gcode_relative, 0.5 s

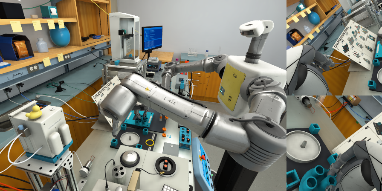R 627 -54 109, -1 -1 -100, 95 33 -1, 12, tips 16 36 133, 26 66 136, 6 62 134, -11 60 131. L 726 335 351, 13 -23 -97, -50 83 -26, 104, tips 9 10 133, 25 -112 135, 6 -113 135, -11 -113 131. Base. Camera 577 830 731, 4 -89 -46, -100 -6 3

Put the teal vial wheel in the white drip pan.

T1 G91 G1 X47.3 Y100.8 Z11.9 A0.2 B-0.1 C-0.5 S0.0
T1 M100 (thumb) -1.0 -5.2 3.1
T1 M100 (index) 0.2 2.0 1.2
T1 M100 (middle) 0.1 1.2 0.3
T2 G91 G1 X-0.2 Y0.3 Z0.0
